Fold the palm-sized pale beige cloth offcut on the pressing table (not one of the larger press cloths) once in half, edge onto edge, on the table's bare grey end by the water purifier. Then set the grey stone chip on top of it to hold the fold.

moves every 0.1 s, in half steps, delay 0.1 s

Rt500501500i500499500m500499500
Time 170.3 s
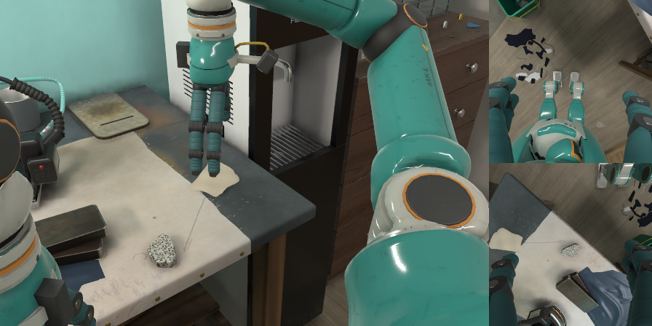C533 R491583394500600499487499401126t500425646i512574647m488574647e554556419 L461589301499600500512500599126t500575645i512426647m488426647e449544229

R499504509500502500500t500509500i500491500m500491500
R497508522500506500500t500512500i500488500m500488500e503508502
R496514536500512500500t500511500i500489500m500489500e507516504
R494520546500514500500t500508499i500490499m500490499e509516504
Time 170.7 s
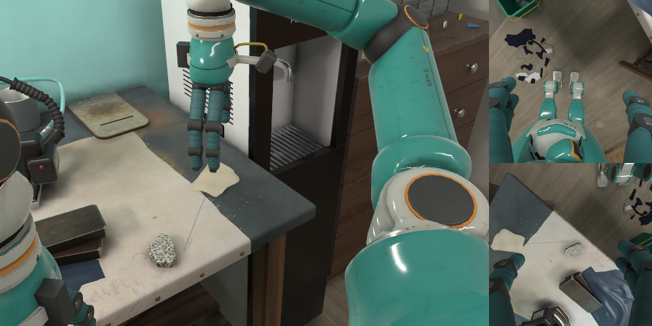C533 R490585397500600499484499401111t500435646i512563647m488563647e554556419 L461589301499600500512500599126t500575645i512426647m488426647e449544229

R494524553500516500500t500506500i500489500m500489500e509516504
R493524558500518500500t500506500i500489500m500489500e509516504
R493526558500518500500t500506500i500488500m500488500
R493530558500518500500t500507500i500489500m500489500
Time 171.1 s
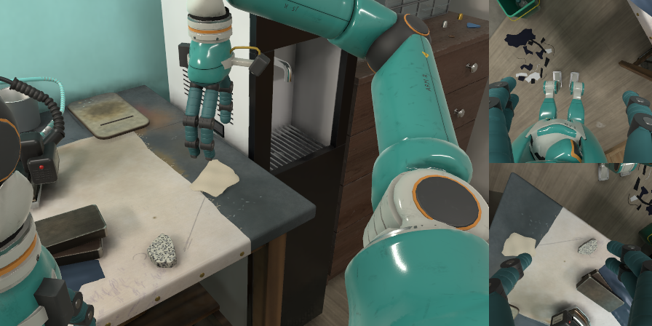C533 R489590409500600499472499404091t500443646i512551647m488551647e556560420 L461589301499600500512500599126t500575645i512426647m488426647e449544229

R491530557502516501500t500508500i500489500m500489500
R491528557502516501500t500508500i500488500m500488500e501512503
R494530556500516500500t500509500i500488500m500488500
R493532555500516500500t500509500i500488500m500488500
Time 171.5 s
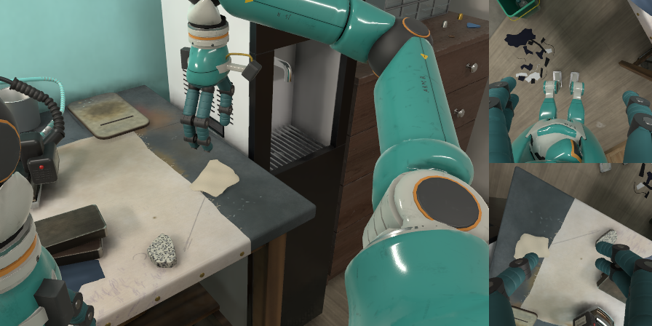C533 R487596421499600498460498408068t500452646i512537647m488537647e557561420 L461589301499600500512500599126t500575645i512426647m488426647e449544229

R493534555502516501500t500509500i500488500m500488500
R494534553503514499500t500511500i500488500m500488500
R495536552501514498500t500512500i500494500m500494500e491508503
R493538551500514500500t500512500i500495500m500495500e491510503
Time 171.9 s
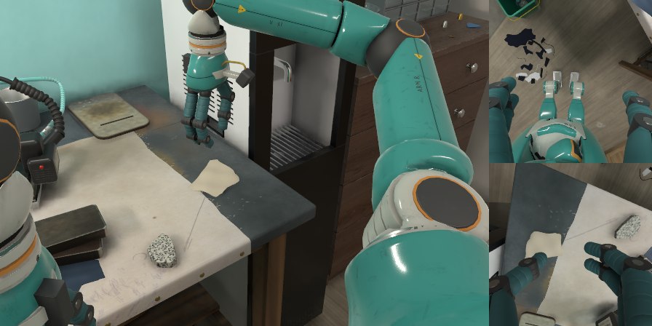C533 R486603433500600499450499413042t500464646i512523647m488523647e557562420 L461589301499600500512500599126t500575645i512426647m488426647e449544229

R492540548502512501500t500513500e494504501
R495544547502512501500t500504499i500495499m500495499e491510503
R495544544500512500500t500510496i500491497m500491497e488512504
R494548542500510500500t500504499i500498499m500498499
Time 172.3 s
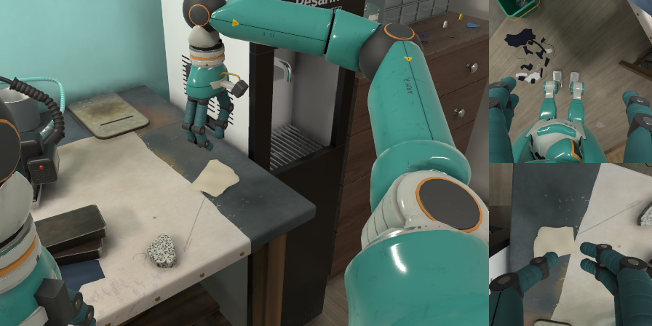C533 R484612443499600498442498419026t500476645i512519646m488519646e554564421 L461589301499600500512500599126t500575645i512426647m488426647e449544229

R495550537502508501500t500502501i500503501m500503501
R495552533502508501500
R497546527502506501500
R498542521500504500500e492508502
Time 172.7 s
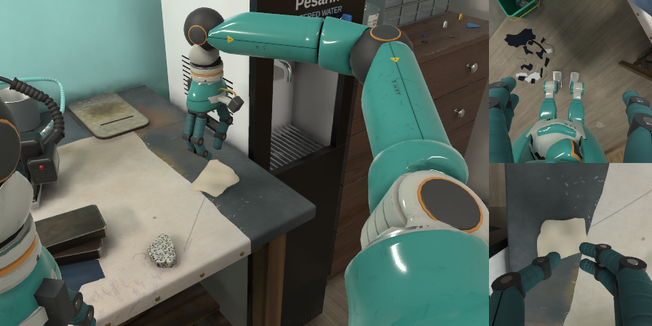C533 R483623451499600498437498423023t500479645i512519647m488519647e551565421 L461589301499600500512500599126t500575645i512426647m488426647e449544229

R499534516500502500500
R498526511502502501500
R499516504
hold
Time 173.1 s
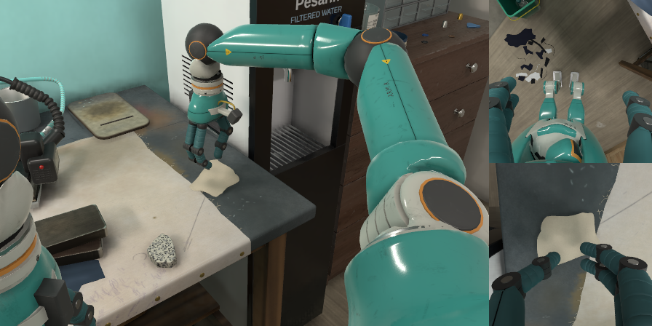C533 R483630454499600499435498424024t500479646i512520647m488520647e549566422 L461589301499600500512500599126t500575645i512426647m488426647e449544229

hold
hold
R502504501
R502508501
R502512501
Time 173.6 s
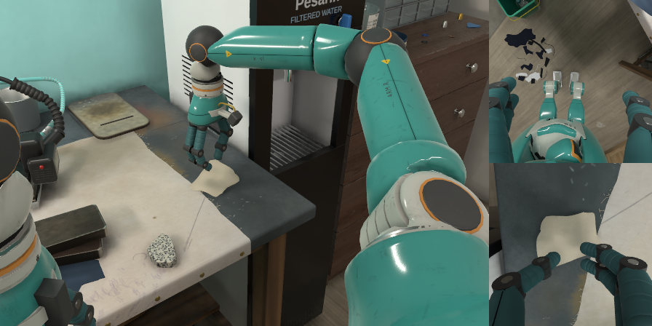C533 R483631454499600499435499424024t500479646i512520647m488520647e549566422 L461589301499600500512500599126t500575645i512426647m488426647e449544229

R501512498
R501510498
R501510498497502501500
R500512500
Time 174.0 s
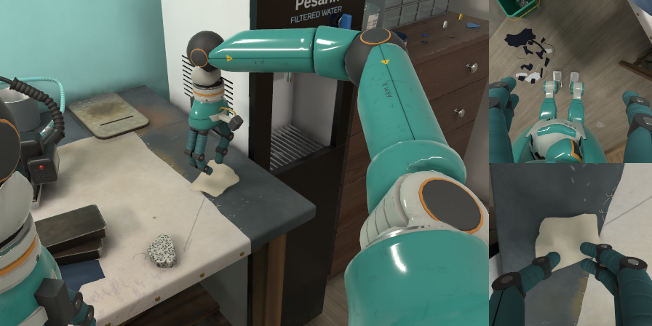C533 R483633454499600499435498424024t500479646i512520647m488520647e550566422 L461589301499600500512500599126t500575645i512426647m488426647e449544229

R500512500
R502512501
R503512499
R502512501
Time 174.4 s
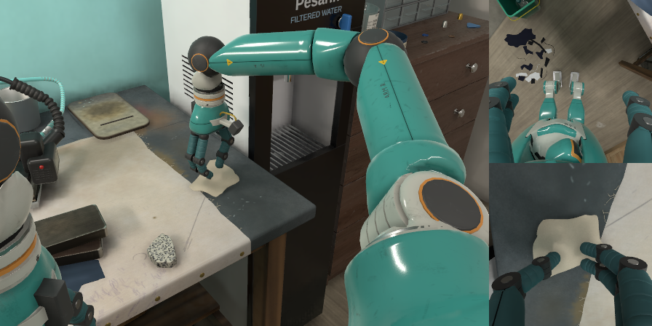C533 R483636454499600498435497424024t500479646i512520647m488520647e549566422 L461589301499600500512500599126t500575645i512426647m488426647e449544229

R500512500
R500510500
R501510498
R501512498
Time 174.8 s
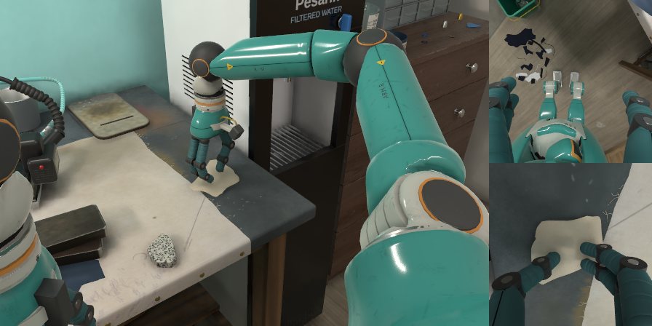C533 R484638454499600498434497424024t500479646i512520647m488520647e549566422 L461589301499600500512500599126t500575645i512426647m488426647e449544229

R500512500
R500512500
R500510500
R500512500
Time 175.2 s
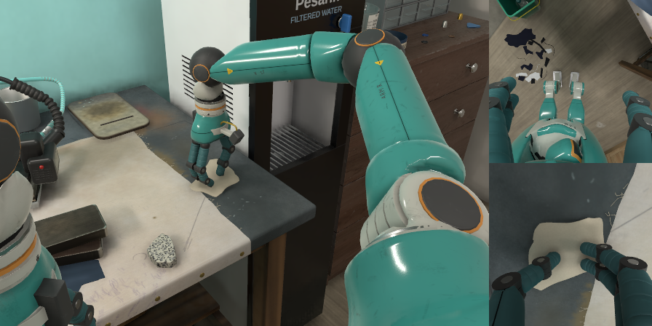C533 R484640454499600498434497425024t500479646i512520647m488520647e549566422 L461589301499600500512500599126t500575645i512426647m488426647e449544229

R500500500
Ri500501500m500501500
hold
hold
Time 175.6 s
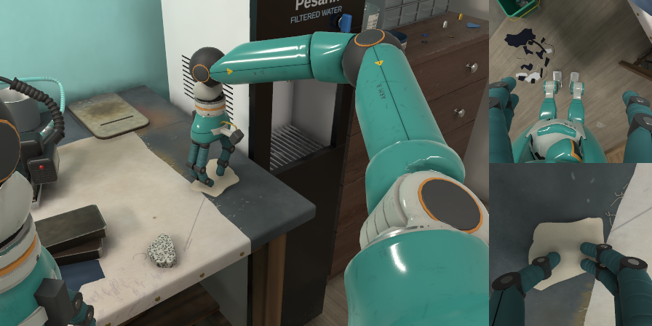C533 R484640454499600498434498425024t500479646i512520647m488520647e549566422 L461589302500600500512500599126t500575645i512426647m488426647e449544229

hold
hold
R500502500
R500504500
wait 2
R500506500
hold
R500508500t500502499i500498499m500498499
Rt500507498i500495499m500495499
R500510500t500511497i500492498m500492498
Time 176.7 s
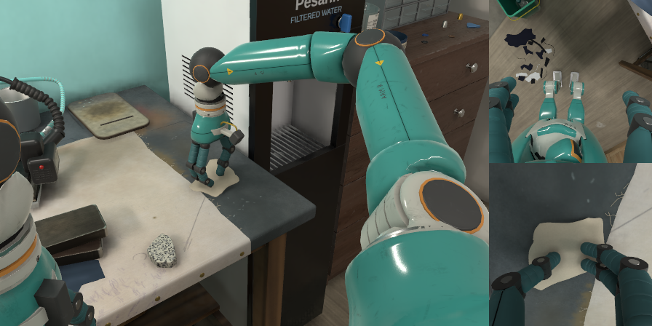C533 R484641454499600498434498425024t500479645i512520646m488520646e549566422 L461589301499600500512500599126t500575645i512426647m488426647e449544229

Rt500511497i500492498m500492498
hold
R503508502t500502500i500497500m500497500
R503508502t500499501i500500501m500500501
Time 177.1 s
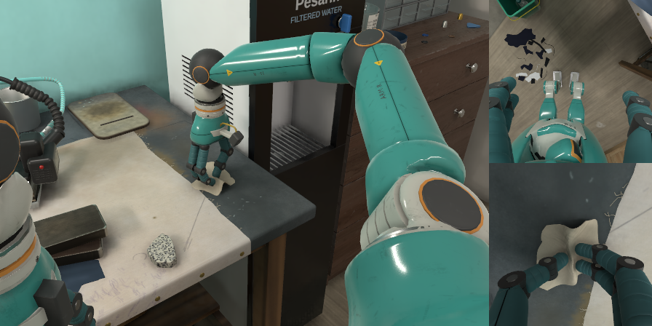C533 R483641453498600498435497424006t500490642i512513644m488513644e548566422 L461589301500600500512500599126t500575645i512426647m488426647e449544229

Rt500497502
R502510504t500497502i500502502m500502502
Rt500496502
hold
Rt500495502i500503501m500503501
Rt500495503i500502502m500503502
Rt500494503i500503502
Rt500496502
Rt500502500i500499500m500499500
Rt500506498i500495499m500495499
R503510502t500507497i500494498m500494498
